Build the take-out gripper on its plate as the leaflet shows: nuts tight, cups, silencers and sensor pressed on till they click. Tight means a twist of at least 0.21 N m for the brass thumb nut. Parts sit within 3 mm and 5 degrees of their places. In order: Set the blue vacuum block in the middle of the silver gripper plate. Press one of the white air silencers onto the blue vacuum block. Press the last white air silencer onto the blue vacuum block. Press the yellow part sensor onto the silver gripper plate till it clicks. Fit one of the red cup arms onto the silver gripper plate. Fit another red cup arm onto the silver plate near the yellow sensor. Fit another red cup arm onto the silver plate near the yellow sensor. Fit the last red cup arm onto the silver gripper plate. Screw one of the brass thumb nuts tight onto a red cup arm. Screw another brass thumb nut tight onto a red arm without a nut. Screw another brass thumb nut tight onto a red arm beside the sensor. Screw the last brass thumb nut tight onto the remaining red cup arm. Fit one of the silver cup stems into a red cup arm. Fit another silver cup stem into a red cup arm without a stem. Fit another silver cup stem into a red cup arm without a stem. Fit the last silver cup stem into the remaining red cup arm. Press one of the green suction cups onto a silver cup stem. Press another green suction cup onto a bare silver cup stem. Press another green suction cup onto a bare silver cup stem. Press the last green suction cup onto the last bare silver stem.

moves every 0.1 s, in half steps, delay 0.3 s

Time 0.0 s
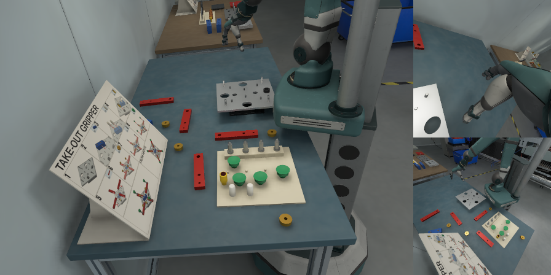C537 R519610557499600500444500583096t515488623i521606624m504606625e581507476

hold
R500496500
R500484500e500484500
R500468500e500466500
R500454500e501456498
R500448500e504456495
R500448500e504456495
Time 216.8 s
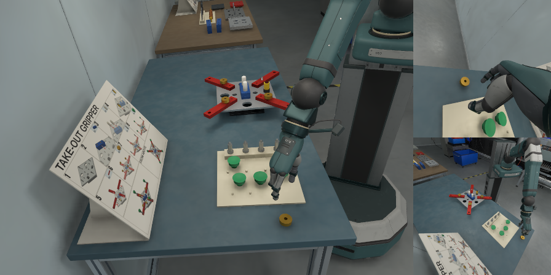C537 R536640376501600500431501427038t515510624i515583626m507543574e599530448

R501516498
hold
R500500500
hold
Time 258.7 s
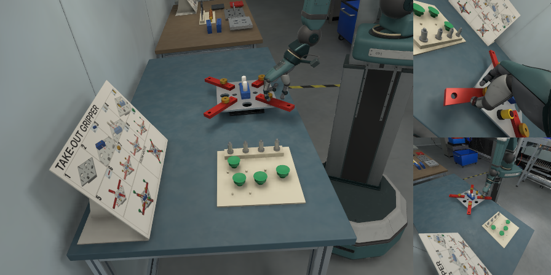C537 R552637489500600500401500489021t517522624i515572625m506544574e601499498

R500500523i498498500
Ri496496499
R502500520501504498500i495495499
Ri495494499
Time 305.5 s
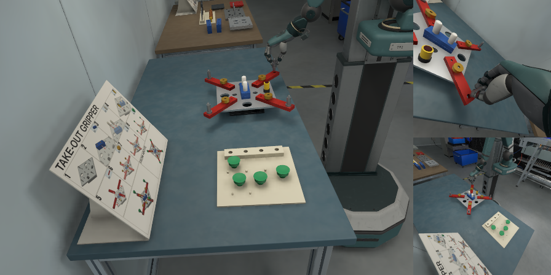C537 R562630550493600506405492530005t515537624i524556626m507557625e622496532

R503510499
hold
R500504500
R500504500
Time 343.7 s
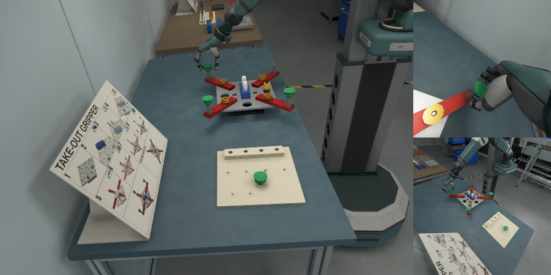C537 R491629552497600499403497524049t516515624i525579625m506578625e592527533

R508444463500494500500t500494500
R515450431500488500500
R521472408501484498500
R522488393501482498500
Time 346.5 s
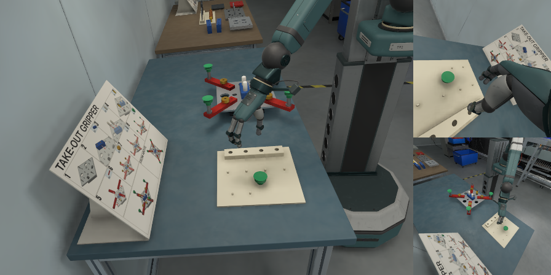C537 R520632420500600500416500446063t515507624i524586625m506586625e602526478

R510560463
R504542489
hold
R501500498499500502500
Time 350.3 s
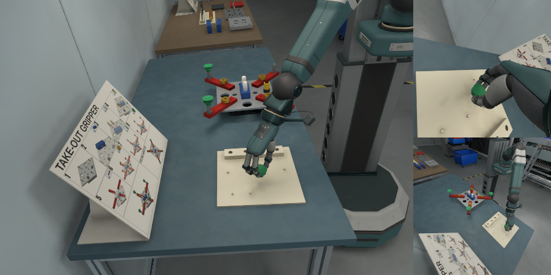C537 R526643404500600500421500439026t515526624i524567625m506567625e602540467

R527470606501514498500
R526470608501514498500
R526470608500514500500
R526468608502514501500
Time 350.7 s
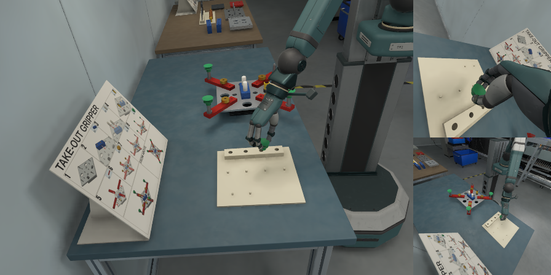C537 R531635424499600499416499445024t515527624i524566625m506567625e605522476

R526470608503516499500
R526470610501516498500
R526470610501518498500
R526472610503518499500
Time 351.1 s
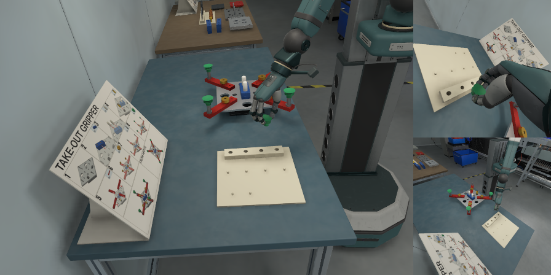C537 R537628446499600499411498454024t515527624i524566625m506567625e610510487

R525476612502520501500
R527480613500520500500
R527484613501522498500
R526490615503522499500
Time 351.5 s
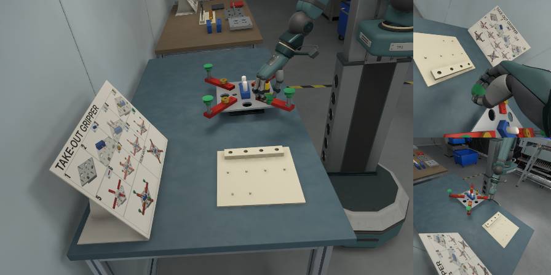C537 R542622468499600499406499466024t515527624i524566625m506567625e617500498

R519494617503524499500
R513496618500526500500
R504496620500528500500
R499498620502528501500
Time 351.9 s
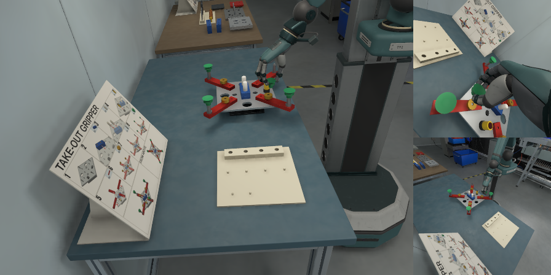C537 R548619490499600500402499481024t515528624i524566625m506567625e624494507

R506498620502528501500
R519498618502528501500
R532496617503528499500
R542498613503528499500
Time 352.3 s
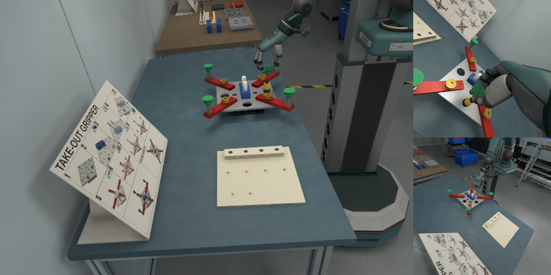C537 R549618513498600500400498501024t515528624i524566625m506567625e626492516

R547498611502528501500
R551502606502528501500
R542518582502522501500
R528536554503514499500
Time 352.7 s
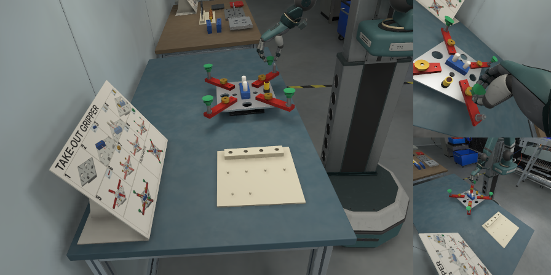C537 R556618535498600500402498520024t515528624i524566625m506567625e630491523

R513532530
hold
hold
hold
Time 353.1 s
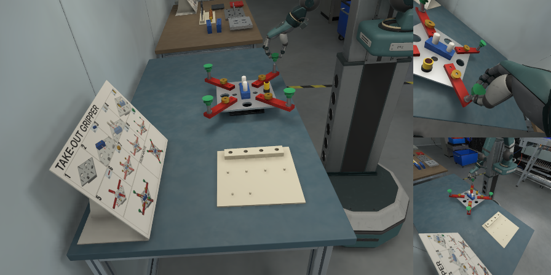C537 R563622549498600501406498533024t515527624i524566625m506567625e630491529

hold
hold
R502500501
hold
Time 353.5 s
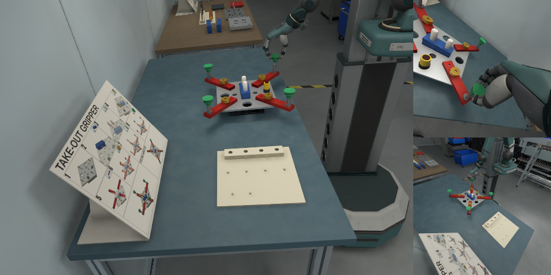C537 R563623550498600501406498533027t515526624i524567626m506568625e629492530

hold
hold
R500502500
R497506501
R497508501
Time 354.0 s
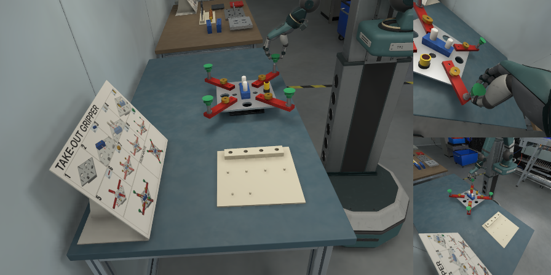C537 R563623550498600501406498533029t515524625i524568626m506569625e629492530

R497510501
R500510500
R500512500
R500512500
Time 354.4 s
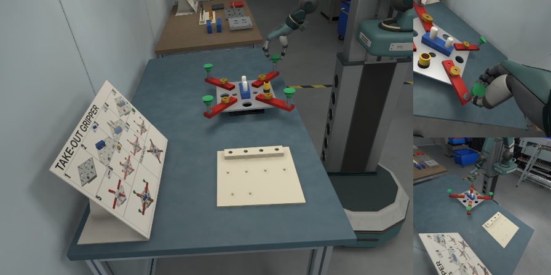C537 R563624550498600501406498533030t515524625i525568626m506569625e628492530

R500510500
R500508500
hold
R500500500
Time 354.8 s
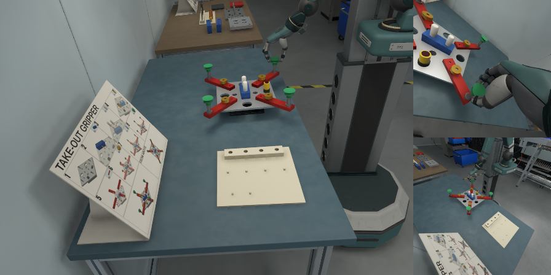C537 R563627550498600502406498533030t515524625i525568626m506569625e626494531

hold
hold
hold
hold
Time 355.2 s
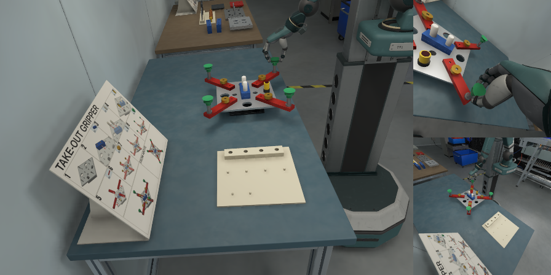C537 R563626550498600501406498534030t515524625i525568626m506569625e625494531

hold
Rt502521494i498488497m500490497
R502506501t503531489i497483494m500486494
R502510501t503533488i497482494m500485494
R500512500
R500512500
R500512500
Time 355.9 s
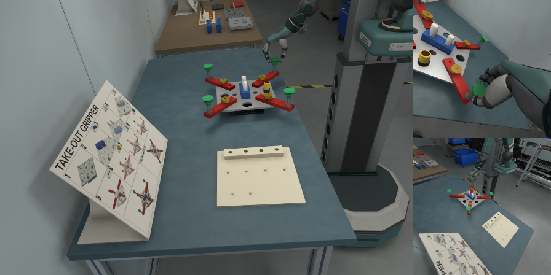C537 R563627550498600502406498534029t515524624i524568625m506569625e625494531

R500514500
hold
R502514501
R502514501
hold
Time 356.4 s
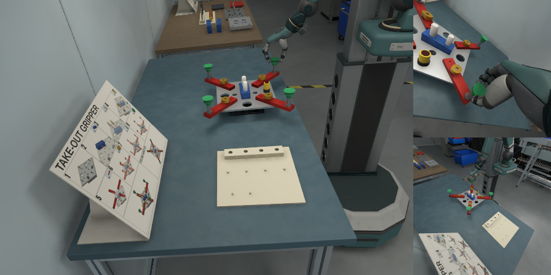C537 R563627550498600502406497534028t515524624i524568625m506568625e625494532

hold
R500508500t501519495i498490497m500491497
R500504500t500502500i500499500m500499500
Rt500498500i500502500m500502500
R502504501t500497500i500504500m500504500
Rt500492500i500510500m500509500
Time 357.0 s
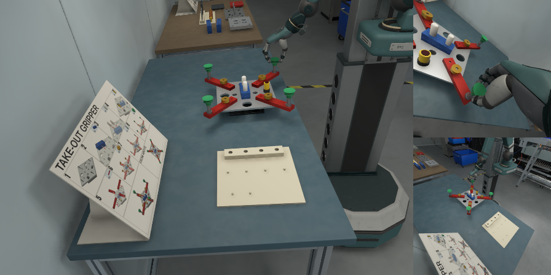C537 R563627550498600502406498534029t515524624i524568625m506569625e625494532

Rt500490500i499511500m500511500
Rt500493500i499507500m500506500
Rt500498500
R500494500t500496500i500504500m500504500
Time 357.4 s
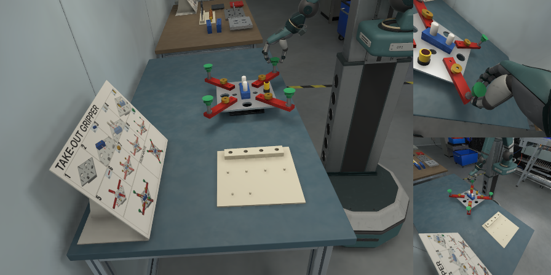C537 R563628551498600502406498534038t515520624i525573625m506573625e624495532

R503468499t500491500i500510500m500510500
R508438496t500491500i500509500m500509500
R520422492
R532420488500502500500
